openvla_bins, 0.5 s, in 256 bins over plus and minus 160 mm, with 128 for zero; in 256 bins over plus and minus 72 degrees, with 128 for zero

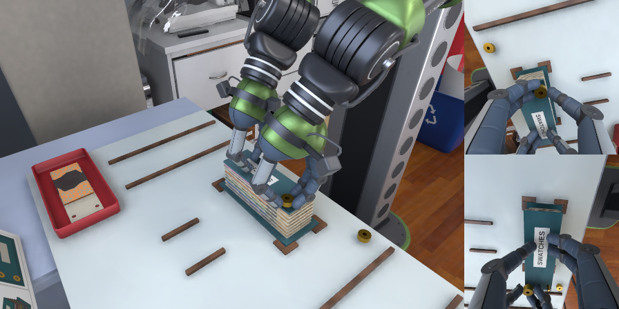R 38 11 571, 3 80 60, 69 -45 57, 15, tips 0 -16 144, 12 16 146, -12 16 146. L 84 65 490, 3 80 59, -95 21 -24, 14, tips 0 17 143, 12 -11 145, -12 -18 146. Base. Camera 446, -3 -80 -60

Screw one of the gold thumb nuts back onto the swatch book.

128 128 128 128 128 128 36 128 128 128 128 128 128 128 128 128 128 128 128 128 128 128 24 128 134 131 128 131 129 128 135 128 128 128 128
